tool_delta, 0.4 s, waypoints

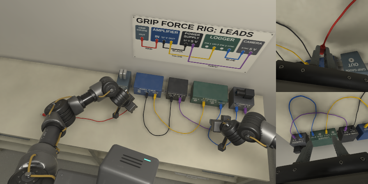R 366 1025 394, 4 85 53, -100 0 7, 55. L -44 1167 542, 22 95 22, -70 0 71, 13. Base. Camera 1235, 0 88 47, 100 1 0

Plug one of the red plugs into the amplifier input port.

R500500500 L460514522485500455496 B500500500
